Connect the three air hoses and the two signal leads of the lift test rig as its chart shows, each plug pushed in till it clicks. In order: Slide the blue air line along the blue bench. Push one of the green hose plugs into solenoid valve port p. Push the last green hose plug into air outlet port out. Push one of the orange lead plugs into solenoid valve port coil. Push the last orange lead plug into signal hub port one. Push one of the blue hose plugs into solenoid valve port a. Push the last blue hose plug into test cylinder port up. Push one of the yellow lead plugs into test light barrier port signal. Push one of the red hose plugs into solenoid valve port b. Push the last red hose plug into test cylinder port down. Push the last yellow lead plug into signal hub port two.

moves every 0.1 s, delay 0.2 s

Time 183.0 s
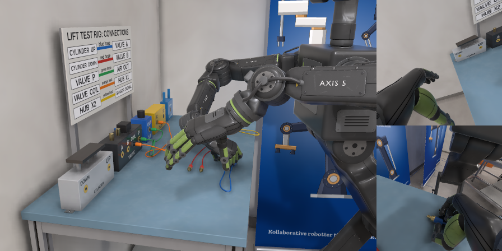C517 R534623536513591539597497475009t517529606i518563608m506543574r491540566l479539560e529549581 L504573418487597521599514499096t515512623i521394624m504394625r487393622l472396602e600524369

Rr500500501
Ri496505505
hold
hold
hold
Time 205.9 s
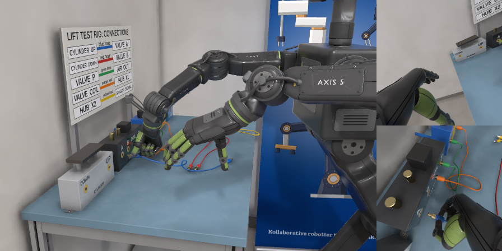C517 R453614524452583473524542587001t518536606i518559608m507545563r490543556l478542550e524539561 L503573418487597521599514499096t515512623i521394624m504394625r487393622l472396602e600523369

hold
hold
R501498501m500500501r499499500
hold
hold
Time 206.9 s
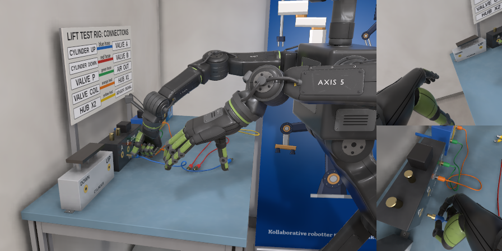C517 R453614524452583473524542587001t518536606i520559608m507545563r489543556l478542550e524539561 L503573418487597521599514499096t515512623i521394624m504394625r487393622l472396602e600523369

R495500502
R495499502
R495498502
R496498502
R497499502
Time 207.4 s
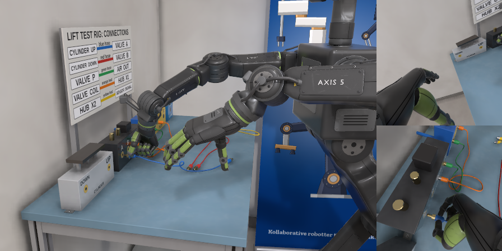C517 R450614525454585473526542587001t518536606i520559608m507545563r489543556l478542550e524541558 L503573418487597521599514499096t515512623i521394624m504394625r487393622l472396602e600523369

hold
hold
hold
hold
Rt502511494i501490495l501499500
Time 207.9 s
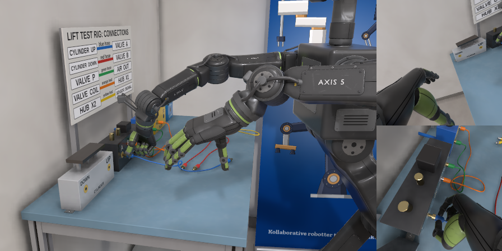C517 R449614525454585473526542587001t518536606i520559608m507545563r489543556l478542550e524542557 L503573418487597521599514499096t515512623i521394624m504394625r487393622l472396602e600523369

Rt502513492i501488493
Rt502515491i501486492
Rt503514492i502487493
Rt502510494i501490494
Rt502512493i497487491
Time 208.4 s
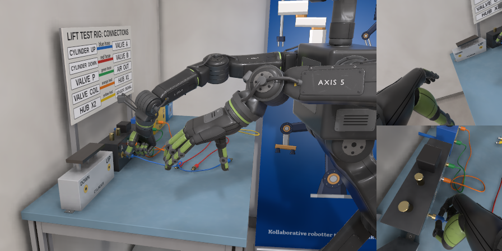C517 R449614525454585473526542587001t518536606i522559608m507545563r489543556l478542550e524542557 L503573418487597521599514499096t515512623i521394624m504394625r487393622l472396602e600523369

Rt503514491i496485489
Rt503510495i497489493m500500499r500501499l500501500
R499497500t503511494i494487491
R498499501i499488492
R497499503t503509496i499490495
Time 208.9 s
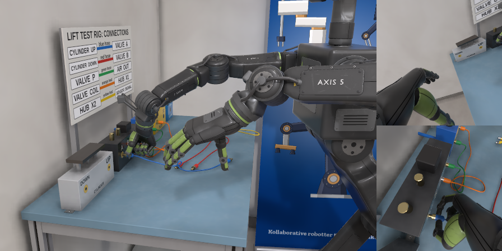C517 R449614525454584473526542587001t517537605i521559608m507545562r489543555l478542550e524542556 L503573418487597521599514499096t515512623i521394624m504394625r487393622l472396602e600523369

R495499503t503511495i499488493m500500501
R494499503t504513493i500486491r500500501
R494500503t504516491l501499501
R493499504t504517490i503485491
R491498505t505519489i504483490
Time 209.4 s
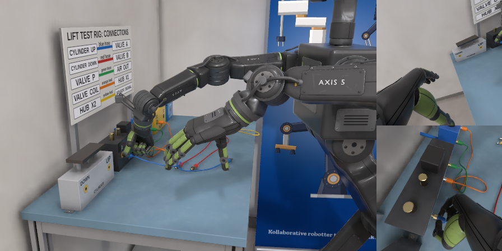C517 R447614525454585473526542587001t518536606i518559607m507545562r490544555l478542550e524543554 L503573418487597521599514499096t515512623i521394624m504394625r487393622l472396602e600523369

R491499505
Ri504483489
R497499503
R500499503
R502499503
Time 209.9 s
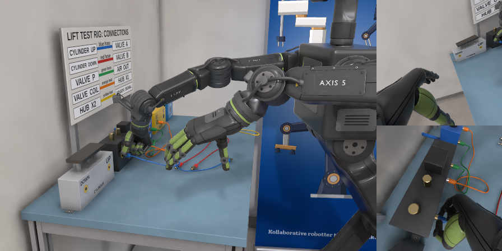C517 R445614525454585473526542587000t517537605i518559607m507545563r490544556l478542551e525544552 L504573418487597521599514499096t515512623i521394624m504394625r487393622l472396602e600523369

R504499502
R505499502
hold
hold
hold
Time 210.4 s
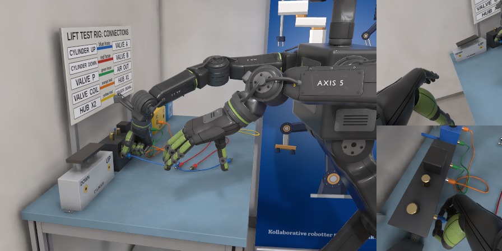C517 R446614525454584473526542587001t519536606i518558607m507545563r490544556l478542551e524543554 L503573418487597521599514499096t515512623i521394624m504394625r487393622l472396602e600523369

hold
hold
hold
hold
Rt503516491i503486492
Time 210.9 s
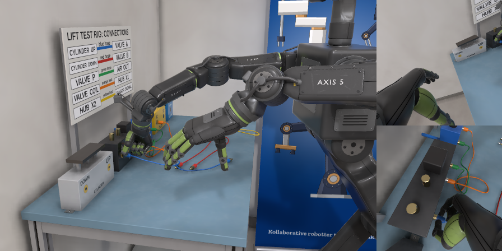C517 R446614525454584473525542587001t519536606i518558607m507545563r490544556l478542551e524543554 L503573418487597521599514499096t515512623i521394624m504394625r487393622l472396602e600522369

Rt501506497i501494497
Rt500499500i500501500
Rt500497501i500503500
Rt500495501i499505500
Rt499494500i499506500m500499505r500499502l501498502
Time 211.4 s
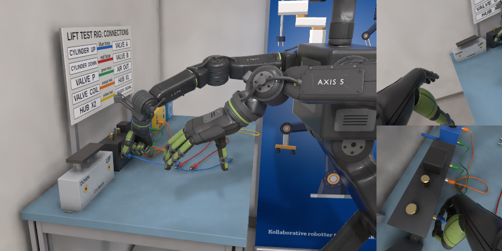C517 R446614526454585473526542587002t519535606i518559607m507545563r490544556l478542551e524543554 L503573418487597521599514499096t515512623i521394624m504394625r487393622l472396602e600522369

Rt498494499m500499506r501497504l501498505
R501499500t499498499m500500506r501496505l500499504
Rm500500506r500498505l500499503
Rm499499505r500500504l500500502
R502498502m499499504r500501503
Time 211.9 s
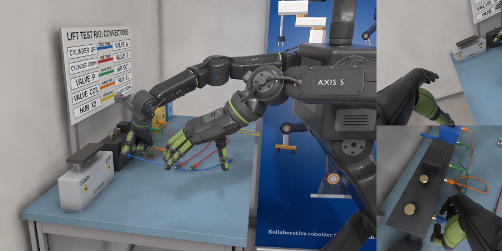C517 R446614525454585473526542587012t518528606i517566608m507544568r490541560l479540555e524543554 L503573418487597521599514499096t515512623i521394624m504394625r487393622l472396602e600523369

R505492503r500500502l500500502e500499508
R509484505m500500501r500500502
R514477507l500500502
R519474508501500499500
R521476508502500499500l501500501
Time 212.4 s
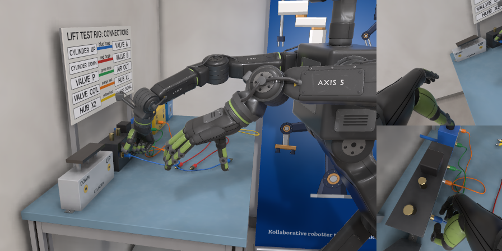C517 R449610526454585473526542587011t518529606i517566608m506543574r490540565l478539558e524539561 L503573418487597521599514499096t515512623i521394624m504394625r487393622l472396602e600523369

R519481506l501500501
R511489503
R504496501
hold
R501499501
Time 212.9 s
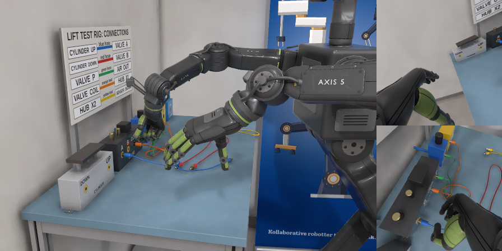C517 R457600529454585475526540588011t518529606i517566608m506543574r490540566l479539560e525532569 L503573418487597521599514499096t515512623i521394624m504394625r487393622l472396602e600523369

hold
R504497505501497499500
R507495509502493499500
R510493514503489499500
R514492518504485498500
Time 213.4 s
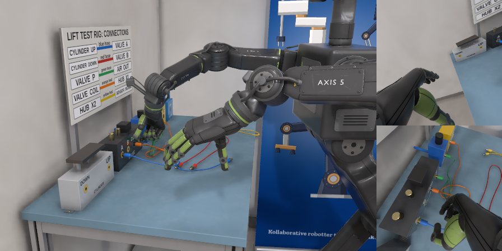C517 R457600530456586474524539589011t518529606i517566608m506543574r490540566l479539560e526531571 L503573418487597521599514499096t515512623i521394624m504394625r487393622l472396602e600523369

R516491521505483498500
R517490521505482498500
R517490521505482499500
R516490521505482499500
R516490521506482499500
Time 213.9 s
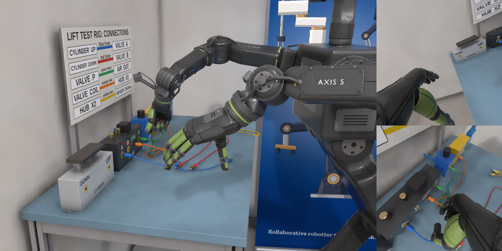C517 R464596538466589470501532595011t518529606i517566608m506543574r490540566l479539560e529526583 L503573418487597521599514499096t515512623i521394624m504394625r487393622l472396602e600523369

R516489521506482499500
R517490522506482500500
R517490522505482500500
R517490521505482500500
R516490521505482501500e521493525
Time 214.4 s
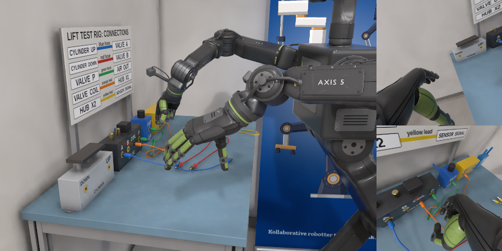C517 R473591549477593470469522593011t518529606i517566608m506543574r490540566l479539560e538521598 L503573418487597521599514499096t515512623i521394624m504394625r487393622l472396602e600523369

R516490521505482502500e523493525
R517490521505482502500
R517490521505482502500
R517490521505482502500
R516490521505482503500
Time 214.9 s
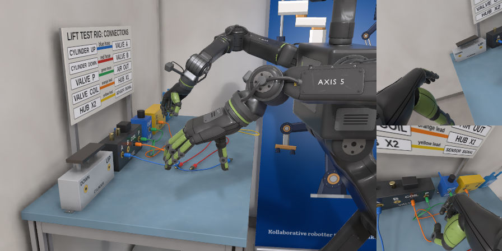C517 R483586561485595473436512576011t518529606i517566608m506543574r490540566l479539560e553518615 L503573418487597521599514499096t515512623i521394624m504394625r487393622l472396602e600523369

R516490522505482503500
R517489521504482503500
R517489521504482504500
R517490521504482504500
R517490521503482504500
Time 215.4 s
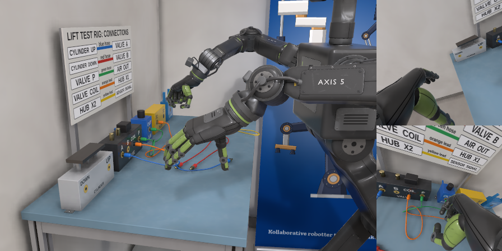C517 R491582571488597477416503554011t518529606i517566608m506543574r490540566l479539560e568521626 L503573418487597521599514499096t515512623i521394624m504394625r487393622l472396602e600523369

R516490520503482504500
R516490520503482505500
R516490520503482505500
R516490519502483505500
R513491516502486504500
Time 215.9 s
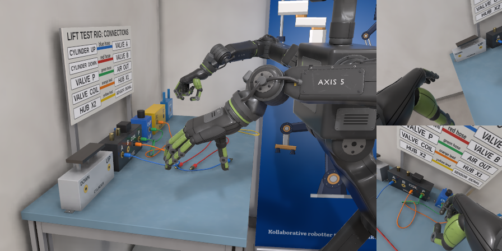C517 R500576583487597480402492520011t518529606i517566608m506543574r490540566l479539560e594533635 L503573418487597521599514499096t515512623i521394624m504394625r487393622l472396602e600523369

R510494512501490503500
R505497506500494501500
R502498502500498500500
R500499500
hold
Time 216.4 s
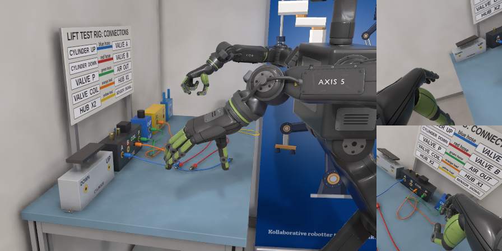C517 R505573590486597479401486501011t518529606i517566608m506543574r490540566l479539560e603539636 L503573419487597521599514499096t515512623i521394624m504394625r487393622l472396602e600523369

hold
hold
B501497500
B506486500
B511474500
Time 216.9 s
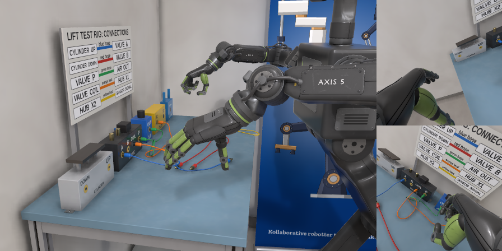C517 R505573590486597479401486501011t518529606i517566608m506543574r490540566l479539560e603539636 L503573418487597521599514499096t515512623i521394624m504394625r487393622l472396602e600523369

B513469499
B511474499
hold
hold
hold
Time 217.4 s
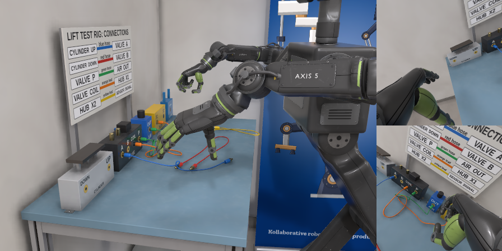C517 R499574604487597478401487502011t518529606i517566608m506543574r490540566l479539560e599539648 L497572433487597520599513498096t515512623i521394624m504394625r487393622l472396602e595523381

hold
hold
hold
hold
hold
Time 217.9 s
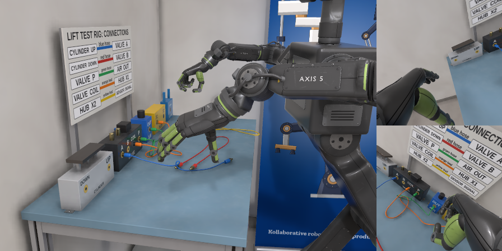C517 R500573601486597479401486501011t518529606i517566608m506543574r490540566l479539560e598539648 L498573430487597521599514499096t515512623i521394624m504394625r487393622l472396602e595523381

hold
hold
hold
Li499500500m500508500r500502501
Li497500500m500530494r500525500l501510505
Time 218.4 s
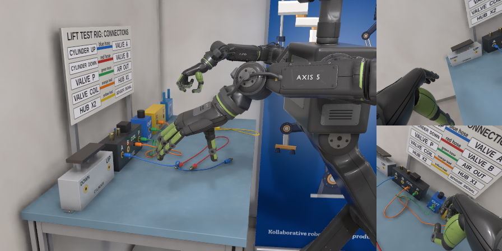C517 R500573602486597479401486501011t518529606i517566608m506543574r490540566l479539560e598539648 L498573430487597521599514498096t515512623i521394624m504394625r487393622l472396602e595523381

Li495500500m501553474r501555484l504540505
Li495500500m502552453r502560458l507562484
Lm502531457r502539446l506553457
Ll503525456
Ll500503472
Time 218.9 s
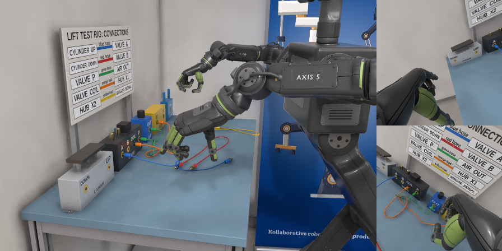C517 R500573602486597479401486501011t518529606i517566608m506543574r490540566l479539560e598539648 L498573431487597521599514498072t515512623i516395624m506455583r489459584l478458589e595523381

Lm500500498r501500496l500500493
Lm500500499l501500498
Lr500500499l501500498
Ll501500498
hold
Ll500499499
Ll500499499
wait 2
L503502509501502500500t500491502i500515502
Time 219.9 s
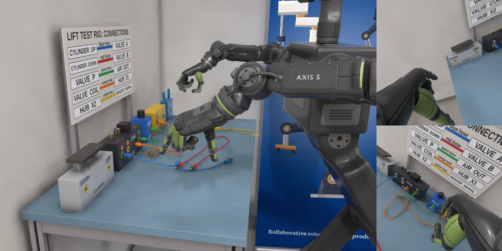C517 R500573602486597479401486501011t518529606i517566608m506543574r490540566l479539560e598539648 L498573431487597521599514498072t515512623i515395624m506456575r490460566l479461560e595523381

L506505519501504499500t500488501i500517498
L508508527501506499500t500488501i500515496
L509510530502506499500t500490498i500512485e487558498
L510511533502507499500t500490493i501511485e482573504
L511512540502509498500t500488485i501511488e477565509
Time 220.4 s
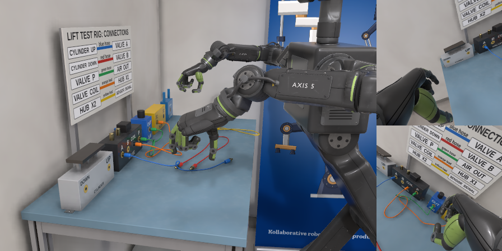C517 R500573602486597479401486501011t518529606i517566608m506543574r490540566l479539560e598539648 L501576439489597523599513492050t515500625i515413621m506456575r490460566l479461560e592530380

L513513547502510498500t500490484i501510495e473551514
L513514550502510498500t501489488i501510499
L513514549503510498500t501489495
L513515549503511497500t501489498i500505500
L513516549502511497500t500494500i500501500
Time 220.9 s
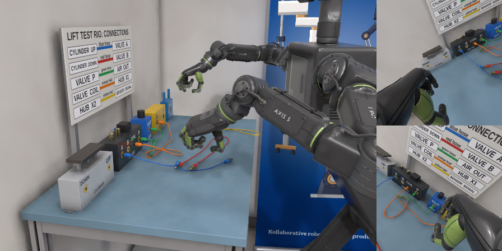C517 R500573602486597479401486501011t518529606i517566608m506543574r490540566l479539560e598538648 L508584465498596529596510475021t516480607i517432607m506457575r490460566l479461560e577566388

L513515548502510498500t500497499i501506498m500500498r500500498l500500499
L513515547502510498500t501500500i500502500m500500499r500500501l500501500
L514515549502510497500t501498500m500500501r500500501l500501500
L514515549502510497500t501497500m500500501r500500501l500500501
L514514548502510497500t500494498i501506498m500500499r500500499l500499499
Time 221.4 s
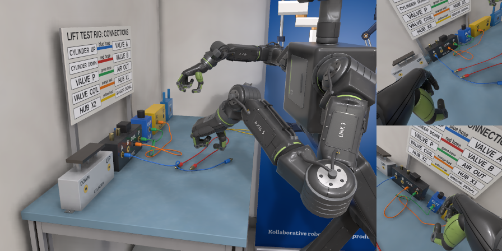C517 R500573602486597479401486501011t518529606i517566608m506543574r490540566l479539560e598538648 L514592489508595531591506458013t517474606i518436607m506457573r490460566l479461559e565579400

L514514548502510497500t500499500i500500501m500499500r500500499l500499500
L513514548502510497500t500500501i500499501r500499500
L513515546502510497500t500501501m500500501r500500501
L514516544502510497500i500499500
L515520540502509498500
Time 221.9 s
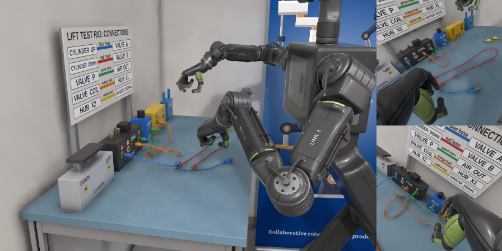C517 R500573602486597479401486502011t518529606i517566608m506543574r490540566l479539560e598538648 L522600516520593531582502442010t517471606i518436608m506456574r490460566l478461559e554591420

L514525533502508498500
L513527524501508498500
L511525515501506498500
L508518507501504499500
L505509502
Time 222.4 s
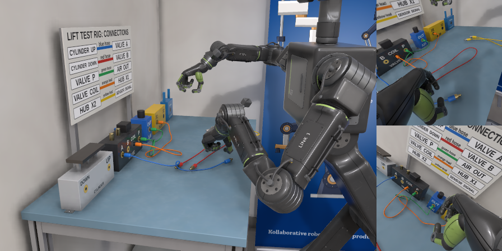C517 R500573602486597479401486502011t518529606i517566608m506543574r490540566l479539560e598538648 L529613534529591529571500430009t517471606i518436608m506457574r490460566l478461560e553598434

hold
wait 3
L500499498
L500499497
hold
hold
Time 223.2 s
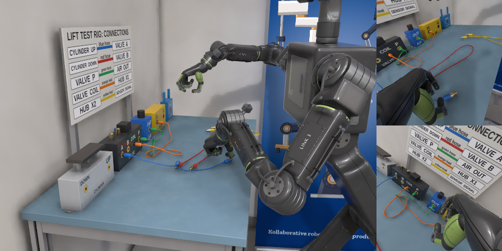C517 R500573602486597479401486501011t518529606i517566608m506543574r490540566l479539560e598538648 L531616535530591529569500428009t517471606i518436608m506457574r490460566l478461560e555600434

hold
Le495496498
Le485486491
L501499499e478477486
Le476472486
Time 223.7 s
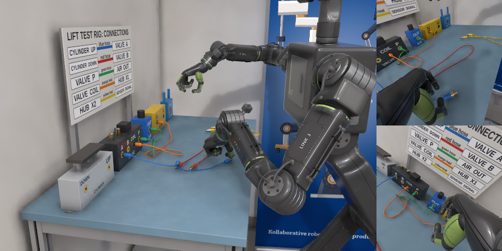C517 R500573602486597479401486501011t518529606i517566608m506543574r490540566l479539560e598538648 L531616535530591529569500428009t517471606i518436608m506457574r490460566l478461560e554599434

Le476470488
Le477470490
Le478469493
Le480469495
Le481468497
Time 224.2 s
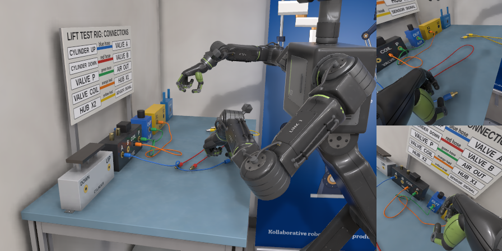C517 R500573602486597479401486501011t518529606i517566608m506543574r490540566l479539560e598539648 L531616535530591529569500428009t517471606i518436608m506457574r490460566l478461560e542585427

Le483471499
hold
hold
hold
hold
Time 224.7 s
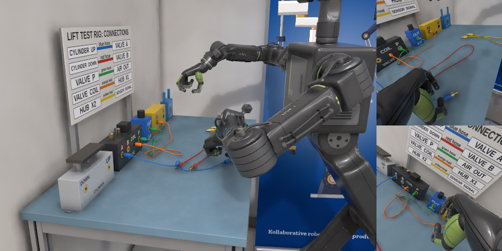C517 R500573602486597479401486501011t518529606i517566608m506543574r490540566l479539560e598539648 L531616535530591529569500428009t517471606i518436608m506457574r490460566l478461560e533571426

L504504502500499500500
L508510505500498500500
L510514506500498500500
L508516505500498500500
L505515503
L504513501
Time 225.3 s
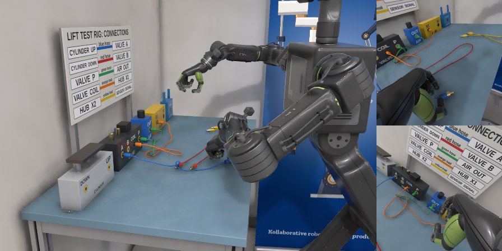C517 R500573602486597479401486501011t518529606i517566608m506543574r490540566l479539560e598539648 L533620537530591530571500429009t517471606i518436608m506457574r490460566l478461560e535575428

L502508500
hold
L501503499500500500500
hold
Li499499501
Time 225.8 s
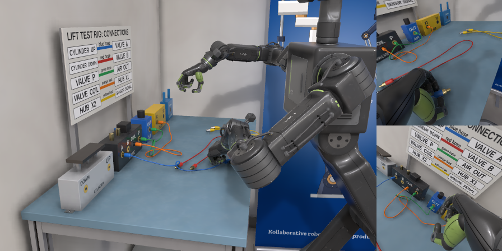C517 R500573602486597479401486501011t518529606i517566608m506543574r490540566l479539560e598538648 L534625538529591530572500430009t518470606i518436607m506457574r490460566l478461560e536579429

Lt499501501
hold
Lt499501502
Lt499499501i500501501
Lt499496501i500504501
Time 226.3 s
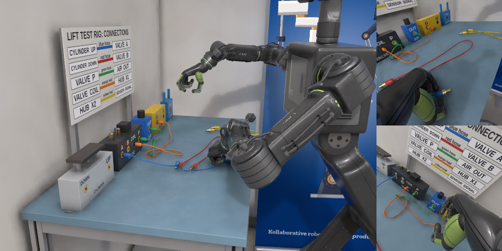C517 R500573602486597479401486501011t518529606i517566608m506543574r490540566l479539560e598538648 L534625538529591530571500430009t518470606i518436607m506457574r490460566l478461560e536579429

Lt500495501
Li501505500
Li501505500
Lt499503500i500501500
Lt499501499i500502499m500500499r500500499l501500499
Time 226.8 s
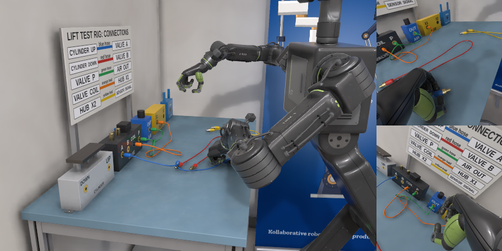C517 R500573602486597479401486501011t518529606i517566608m506543574r490540566l479539560e598538648 L534625538529591530571500430003t518467606i518440608m506457574r490460566l478461560e536579429

L501500498t499498498i500503498m500500497r500500497l501500497
L502494498t500496498i501505498e496494500
L501488498t500496499m500500497r500500497
L501484499t500498500i500503500m500500497r500500497l501500498
L501483499t500499500i500502500m500500497l500500498
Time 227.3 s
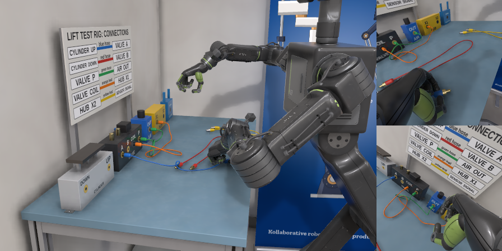C517 R500573602486597479401486501011t518529606i517566608m506543574r490540566l479539560e598538648 L534624538530591530572500430002t518466605i519442607m506457571r490460564l479460557e535577429

L501485499m500500497r500499497l500500498
L501489500l500499499
hold
hold
L501499499
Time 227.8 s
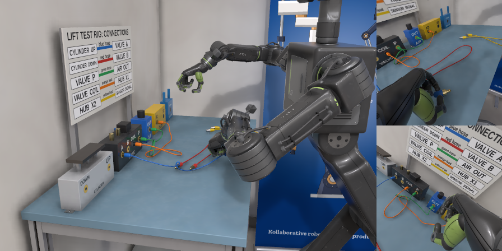C517 R500573602486597479401486501011t518529606i517566608m506543574r490540566l479539560e598538648 L534617538529591530572500430002t518466606i518441608m506457567r490459560l479460554e534574429

Li501503498m500500501
Lt500496498i501505497
Lt500492496i501508495m500499499r500499499l500500499
L498496497500497500500i502509495m500500497r500499498l500499498
L495493495499494499500t501491496i502509495m500500497
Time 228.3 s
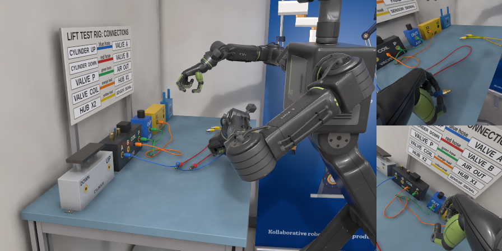C517 R500573602486597479401486501011t518529606i517566608m506543574r490540566l479539560e598539648 L534617538530591530572500430002t518466606i519442608m506457568r490459560l479459554e534574429

L491488494499490499500m500500497r500499498l500499498
L488484492498486498500i501509496m500499498r500499498
L486482490498483498500
L484482490498483498500
L483484489498482497500i501509495l500500499
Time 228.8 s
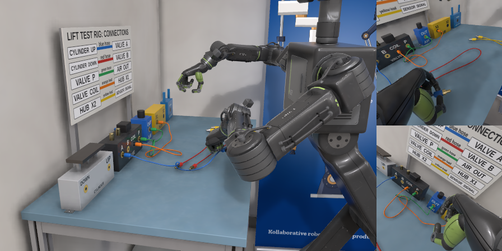C517 R500573602486597479401486501011t518529606i517566608m506543574r490540566l479539560e598538648 L529612535526591533583496444002t517466606i519443607m507456564r490458557l478458552e534573428

L481487488498482497500m500500499r499499499e495493502
L480491487498482497500
L479494486498482497500
L479497486499482497500
L478499486499483497500
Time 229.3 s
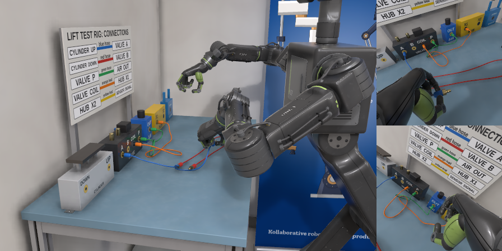C517 R500573602486597479401486502011t518529606i517566608m506543574r490540566l479539560e598539648 L519605530519591538596490474002t517466606i518443607m507455563r490457556l478458551e532571428

L478499486499483496500
L477499486499482496500
L478499486500482497500e498497502
L478499486500482497500
L477498485500482497500
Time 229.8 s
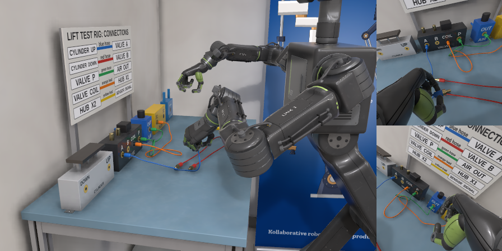C517 R500573602486597479401486501011t518529606i517566608m506543574r490540566l479539560e598539648 L507605523513590541599483504002t517466606i518443607m507455562r490457556l478458551e532571429

L478499486500483497500
L478499486501483497500
L478499486501482497500
L478499486501482497500
L478499486501482497500
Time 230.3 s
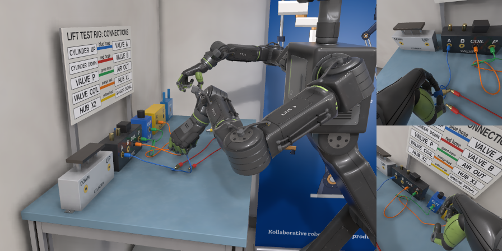C517 R500573602486597479401486501011t518529606i517566608m506543574r490540566l479539560e598539648 L494605516505589545591477535002t517466606i518443607m507455562r490457556l478458551e531571430

L478499486501482497500
L477499486502482498500e496497506
L477499486502482498500e496496506
L478499486502482498500e496498508
L478500486502482498500e496499509
